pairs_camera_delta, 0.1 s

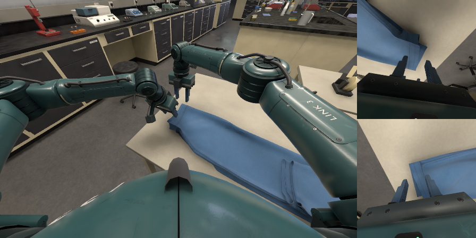R 18 -106 595, 4 71 70, 86 32 -39, 45. L -37 -28 529, 27 37 89, -86 -31 39, 45. Base. Head 0 48. Camera 453, 0 -67 -74

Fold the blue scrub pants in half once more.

R: position x=+1 y=+3 z=+3 | L: position x=+1 y=+2 z=+4
